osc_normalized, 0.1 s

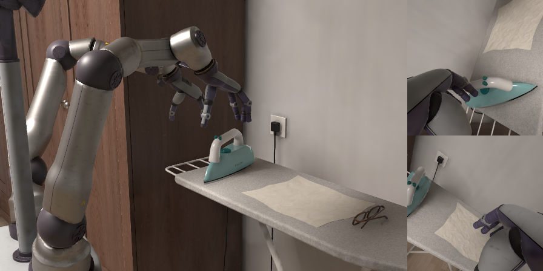R 499 -143 1158, 0 0 -100, 100 9 0, 106, tips 16 -12 136, 28 115 137, 5 116 138, -18 116 134. L 557 195 1090, 3 30 -95, -91 40 10, 91, tips 17 2 137, 27 -105 138, 5 -107 138, -17 -105 134. Camera -211 -1342 1488, 46 85 -26, 88 -48 -1

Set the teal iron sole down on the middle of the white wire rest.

[0.000, 0.000, 0.000, 0.000, 0.000, 0.000, -1.00, 0.000, 0.000, 0.000, 0.000, 0.000, 0.000, 0.000, 0.000, 0.000, 0.000, 0.000, 0.000, 0.059, -0.052, -0.002, 0.062, 0.009, -0.091, -0.58, 0.000, -0.016, 0.003, 0.000, 0.008, 0.005, 0.000, 0.007, 0.000, 0.000, 0.000, 0.000]
